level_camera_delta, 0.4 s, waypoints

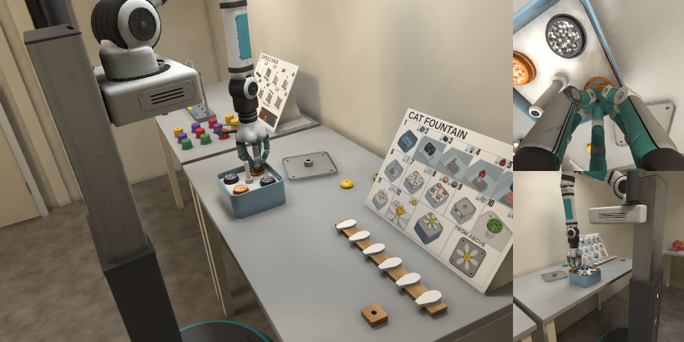R -86 584 1211, 0 100 0, 85 0 53, 5, tips 0 -12 147, 10 -4 146, 5 7 146, -7 8 146, -11 -4 148. Base. Camera 686, -6 45 89, 99 14 0

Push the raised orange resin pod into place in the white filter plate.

R499505497499500500499t500502500i499502500m501501501r502500500l502501499 B500500500
